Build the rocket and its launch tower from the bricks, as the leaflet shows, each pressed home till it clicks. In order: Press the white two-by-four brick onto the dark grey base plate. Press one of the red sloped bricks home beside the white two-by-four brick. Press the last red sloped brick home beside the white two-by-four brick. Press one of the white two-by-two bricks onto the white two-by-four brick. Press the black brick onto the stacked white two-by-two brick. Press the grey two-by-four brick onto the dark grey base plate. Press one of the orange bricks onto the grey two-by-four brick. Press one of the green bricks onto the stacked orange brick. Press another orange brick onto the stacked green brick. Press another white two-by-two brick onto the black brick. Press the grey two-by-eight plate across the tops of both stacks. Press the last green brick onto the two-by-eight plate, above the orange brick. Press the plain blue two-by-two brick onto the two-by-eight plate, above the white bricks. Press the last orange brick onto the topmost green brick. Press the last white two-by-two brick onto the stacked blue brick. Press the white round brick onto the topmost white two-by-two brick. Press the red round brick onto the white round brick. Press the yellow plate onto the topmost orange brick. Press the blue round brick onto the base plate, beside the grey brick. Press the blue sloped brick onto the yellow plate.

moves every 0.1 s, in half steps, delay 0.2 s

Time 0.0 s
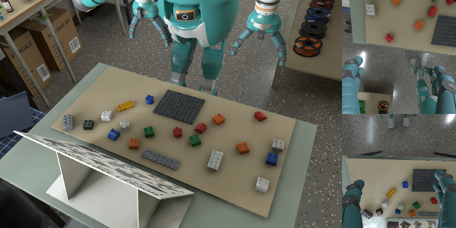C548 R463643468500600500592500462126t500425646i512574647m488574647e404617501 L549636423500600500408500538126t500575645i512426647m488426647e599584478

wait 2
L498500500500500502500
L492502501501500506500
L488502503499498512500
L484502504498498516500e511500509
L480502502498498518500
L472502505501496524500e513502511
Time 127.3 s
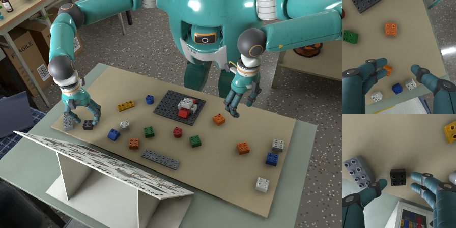C548 R403684410500600500600500498044t500469645i512530646m488530647e392626484 L535664397500600500584500554044t500531646i512470647m488470647e609599411

R500516500t500499501i500501501m500500501
R500512500i500500501
R500510500
Ri500499500
hold
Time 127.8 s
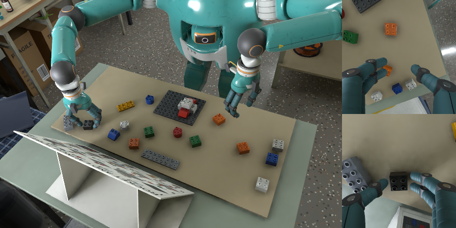C548 R403688410500600500600500497041t500471646i512529647m488528647e392628484 L535664397500600500584500554044t500531646i512470647m488470647e609599411

Rt500505500i500495500m500495500
Rt500513500i500487500m500487500
Rt500507500i500494500m500494500
Rt500505499i500496499m500495499
Rt500507497i500494498m500494498
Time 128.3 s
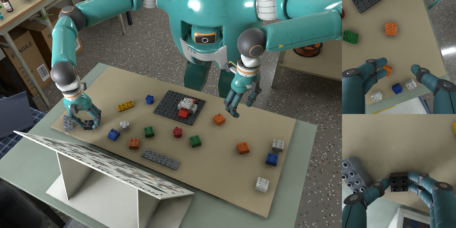C548 R403689410500600500600500498028t500477646i512522647m488522647e392628484 L535664397500600500584500554044t500531646i512470647m488470647e609599411

Rt500511496i500492497m500491497
Rt500510496
Rt500510496i500491497m500491497
Rt500510497
hold
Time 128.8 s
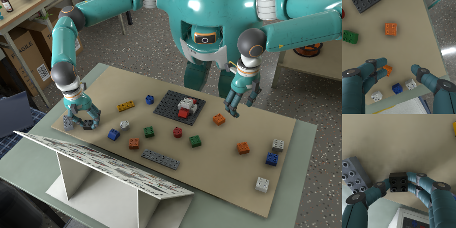C548 R403689410500600500600500498024t500479645i512520646m488520647e392628484 L535664397500600500584500554044t500531646i512470647m488470647e609599411

hold
R500498500
R498494500
R500488500
R500486500
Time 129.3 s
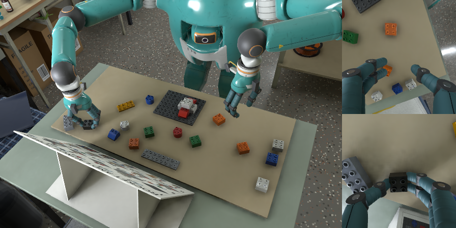C548 R403689410500600500600500498024t500479645i512520646m488520647e392628484 L535664397500600500584500554044t500531646i512470647m488470647e609599411

R500484500
R500484500
R500490500
hold
hold
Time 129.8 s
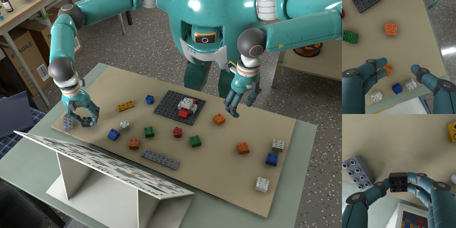C548 R403685410500600500600500498024t500479645i512520646m488520647e392627484 L535664397500600500584500554044t500531646i512470647m488470647e609599411

R506488501
R516476502500502500500
R531472504500504500500
R543476507500506500500
R553484508500510500500e501488496
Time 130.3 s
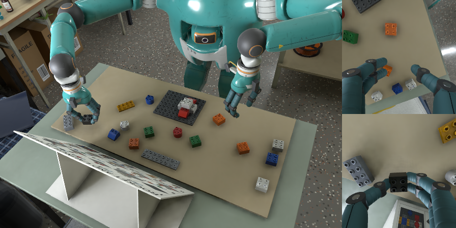C548 R405681411500600500600500497024t500479645i512520646m488520647e392626484 L535664397500600500584500554044t500531646i512470647m488470647e609599411

R560492509500510500500
R562496510502510500500
R565492508500510500500
R565496508500510500500
R563496508502510500500
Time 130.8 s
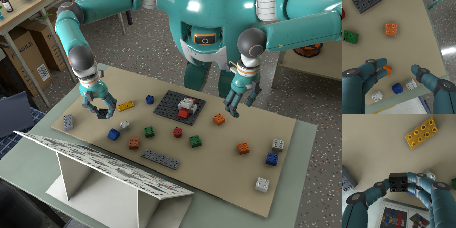C548 R421678413500600500599500488024t500479645i512520646m488520647e393623483 L535664397500600500584500554044t500531646i512470647m488470647e609600411

R562496510502512498500
R566496510500512498500
R564496510500510500500
R564496510500510500500e517494476
R562496509500510500500
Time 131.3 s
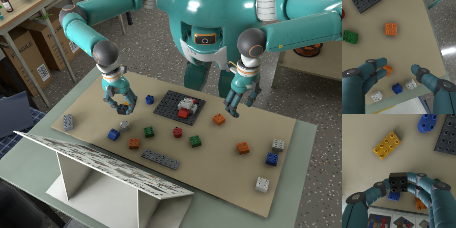C548 R439677416500600500597500477024t500479645i512520646m488520647e396624478 L535664397500600500584500554044t500531646i512470647m488470647e609600411

R562496509502510500500
R562494509500510498500
R562494510500510498500
R564494510500510500500
R564494510500510500500
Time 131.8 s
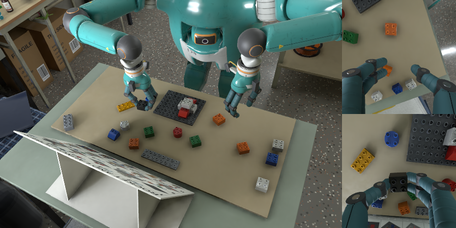C548 R456675418500600500595500468024t500479645i512520646m488520647e401623470 L535664397500600500584500554044t500531646i512470647m488470647e609600411

R562496509500510500500
R562494509500512500500
R563496508500512500500
R563498508502510500500e538492469
R563498508
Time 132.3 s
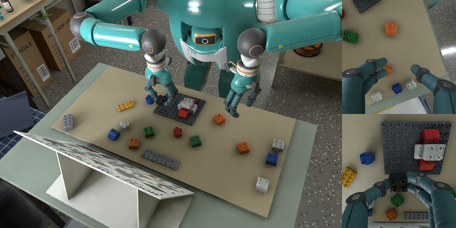C548 R473674421500600500591500458024t500479645i512520646m488520647e410623462 L535664397500600500584500554044t500531646i512470647m488470647e609600411

R564498510500504498500
R558500509
R549504508
R535510506
R518514502
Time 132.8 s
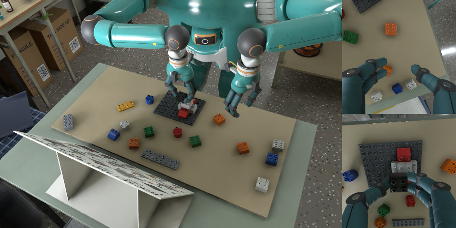C548 R490674423500600501589500454024t500479645i512520646m488520647e421622454 L535664397500600500584500554044t500531646i512470647m488470647e609600411

R508512501
hold
hold
hold
R496500500498500502500
R494502503
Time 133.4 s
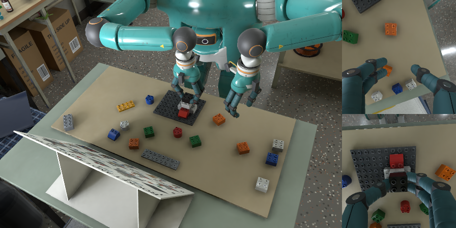C548 R494676424500600501589500454024t500479645i512520646m488520647e425624452 L535664397500600500584500554044t500531646i512470647m488470647e609600411

R496504502
R496504500
R498504500
R500504500
R500504500
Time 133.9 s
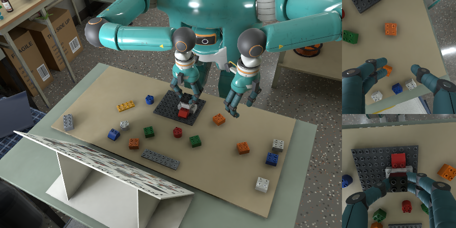C548 R493677424499600500589501454024t500479645i512520646m488520647e424624452 L535664397500600500584500554044t500531646i512470647m488470647e609600411

R500502500
Rt500511496i500493498
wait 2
R502500500500498502500
R504500500
R504502500
hold
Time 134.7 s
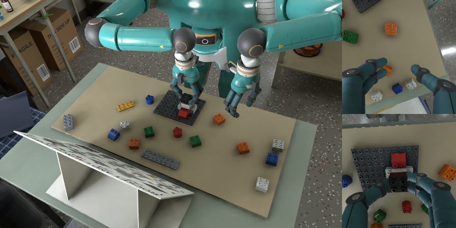C548 R493677424499600500589501455023t500479645i512520646m488519646e424624452 L535664397500600500584500554044t500531646i512470647m488470647e609600411

R500502500
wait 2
R500504500t500513496i500491498m500490497
R500508500t500514495i500490498m500489497
R500512500
R500512500i500490497
R500514500
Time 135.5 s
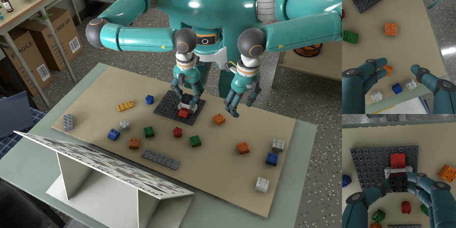C548 R493677424499600500589501455023t500479645i512520646m488519646e425624452 L535664397500600500584500554044t500531646i512470647m488470647e609600411

hold
R500512500
R500512500
R500514500
hold
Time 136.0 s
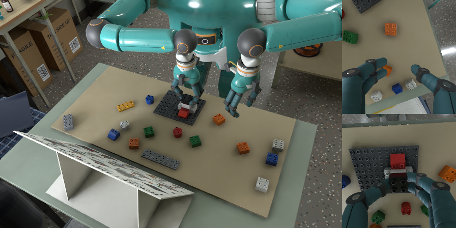C548 R493678424499600500589501455023t500480645i512519646m488519646e425625452 L535664397500600500584500554044t500531646i512470647m488470647e609600411

R500514500
hold
hold
R500508500t500511497i500493499m500492498
R500502500t500504499i500498499m500497499
R500502500t500499500i500501500m500501500
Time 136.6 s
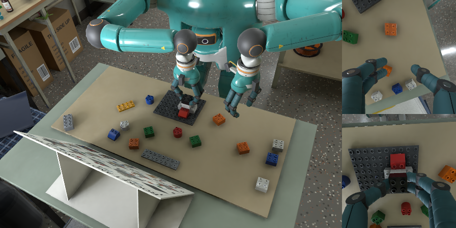C548 R493678424499600500589501455023t500479645i512519646m488519646e425625452 L535664397500600500584500554044t500531646i512470647m488470647e609600411

R500502500t500498500i500502500m500502500
R500498500t500497500i500503500m500503500
R500492500t500496500i500504500m500504500
R500484500t500493500i500507500m500507500
R500478500t500495500
R500474500
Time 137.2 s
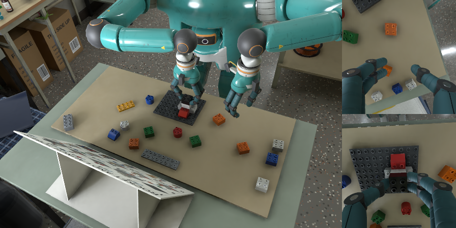C548 R493678424499600500589501455030t500475645i512523646m488523647e425625452 L535664397500600500584500554044t500531646i512470647m488470647e609600411

R500474500t500499500m500502500
R500484500t500499500
hold
hold
R486490498
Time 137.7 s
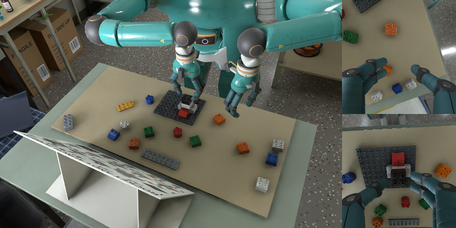C548 R493672424499600500589501455041t500470645i512529647m488528647e425621452 L535664397500600500584500554044t500531646i512470647m488470647e609600411

R467480496
R447484494
R429494493i500501500m500501500e450492534
R417500494502506500500
R411502495500514500500t500496500i500504500m500504500
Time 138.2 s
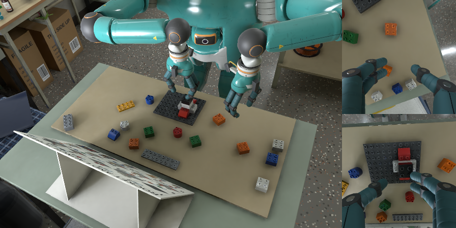C548 R487669423499600500589501455042t500470645i512529647m488529647e420620455 L535664397500600500584500554044t500531646i512470647m488470647e609600411

R411508495500520500500
R410506493500522500500t500496500i500504500m500504500
R412508493500524500500t500496500i500504500m500504500
R412510493500524500500t500496500i500504500m500504500
R412510491500524500500t500495500i500506500m500506500
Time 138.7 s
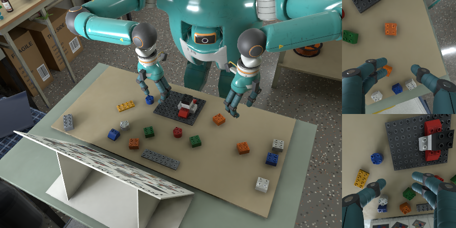C548 R463670422499600500582501443049t500467645i512532647m488532647e405620467 L535664397500600500584500554044t500531646i512470647m488470647e609599411

R410510493500524502500i500504500m500504500
R412510493500524502500t500494500i500506500m500506500e471494542
R412508493500524500500t500496500i500504500m500504500
R410508493500522500500t500494500i500506500m500506500
R410510493500522500500i500504500m500504500
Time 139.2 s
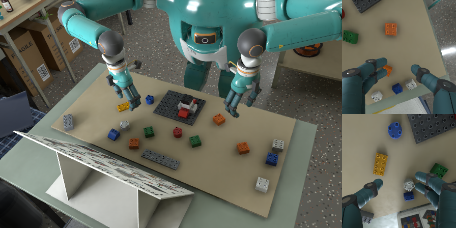C548 R441672420499600500569501427060t500461645i512538646m488538647e395621479 L535664397500600500584500554044t500531646i512470647m488470647e609599411

R410508493498524500500t500494500i500506500m500506500
R410506491498524500500
R412504491500524500500
R412504491500522500500
R412508491500522500500
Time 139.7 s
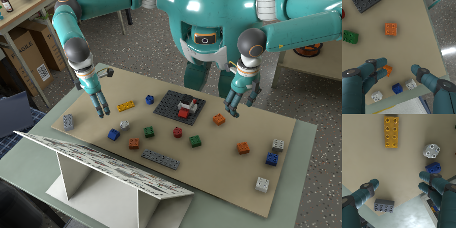C548 R413674418500600500549500413076t500453645i512546647m488546647e390621488 L535664397500600500584500554044t500531646i512470647m488470647e609599411

R414510492498522502500e498498502
R422514491498514502500
R435518492500506500500
R455528495500502500500
R473528495
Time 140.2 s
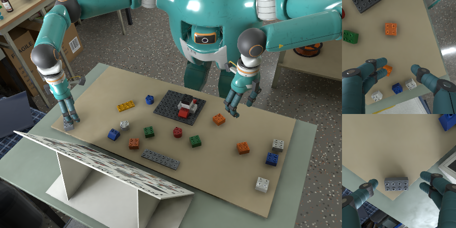C548 R390677415500600500531500405078t500452645i512547647m488547647e389622490 L535664397500600500584500554044t500531646i512470647m488470647e609599411

R488518498
hold
hold
R500504500t500501500m500499500
R500510500t500502500i500499500
